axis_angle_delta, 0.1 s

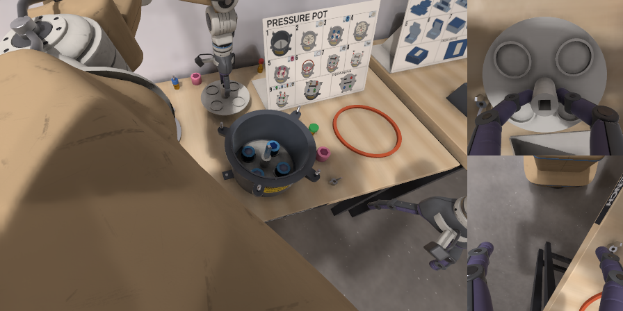R 398 -93 128, 0 0 -100, 0 100 0, 126, tips 0 -74 146, 0 74 147. L 361 545 73, 1 0 -100, 36 93 0, 25, tips 0 21 146, 0 -21 146. Base. Head 55 60. Camera 59 58 588, 28 41 -87, 82 -57 0

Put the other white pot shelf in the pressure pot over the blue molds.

right position: 0.0 0.0 0.0; rotation: 0.67 -0.74 -0.11 0.1
left position: -0.3 -0.7 3.2; rotation: -0.24 0.97 0.00 0.3; gripper: 1.0; thumb: 0.0 -1.2 -0.4; index: 0.0 1.8 -0.6
base: 0.0 0.0 0.0
